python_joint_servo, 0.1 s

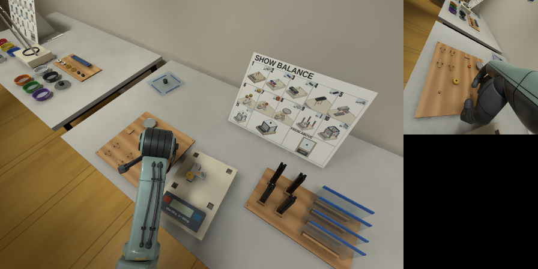R joints -46 16 101 19 -85 -30, 412 460 70, 0 0 -100, 19 98 0, 20, tips 22 29 129, 23 84 130, 8 53 89, -13 48 80. Torso joints 597. Base. Camera 347 68 661, 34 50 -79, 80 -60 -3
arm.servo_j([-0.798, 0.275, 1.758, 0.336, -1.479, -0.518])
arm.gripper.move(0.020)
arm.move_thumb(0.022, 0.029, 0.129)
arm.move_index(0.023, 0.084, 0.130)
arm.move_middle(0.008, 0.053, 0.089)
arm.move_ring(-0.013, 0.048, 0.080)
torso.move(0.597)
base.move(0.000, 0.000, 0.000)

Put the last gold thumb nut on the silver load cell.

arm.servo_j([-0.865, 0.290, 1.695, 0.306, -1.406, -0.473])
arm.move_ring(-0.013, 0.048, 0.079)
